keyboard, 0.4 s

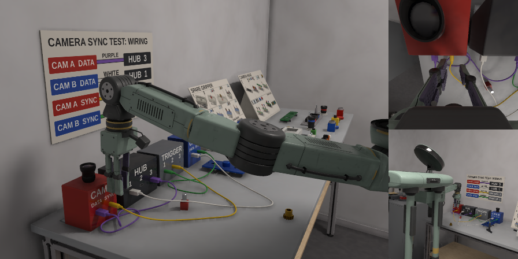R -191 364 854, -4 100 2, 46 0 89, 28. Base. Camera 1330, 0 25 97, 100 0 0

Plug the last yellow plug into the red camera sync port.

> d58 r66 w57 i3 j6 z32
